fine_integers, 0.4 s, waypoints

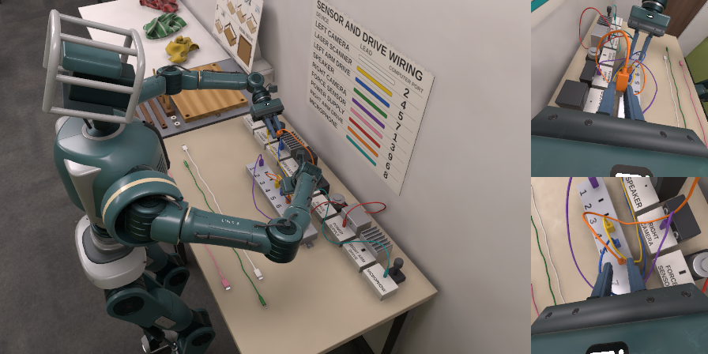R 528 -60 109, 5 54 -84, 99 -16 -4, 25. L 583 139 187, -2 -86 -50, -100 1 1, 16. Base. Camera -12 -936 1167, 33 64 -70, 89 -46 0
52767,-5959,10904,-20557,-17283,-5651,2498,58253,13903,18731,15755,-15892,8966,1606,0,0,0

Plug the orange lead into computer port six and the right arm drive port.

51873,-4797,15709,-23916,-10232,-6329,2198,55749,7973,18729,15712,-15926,9060,0,-1,-1,0
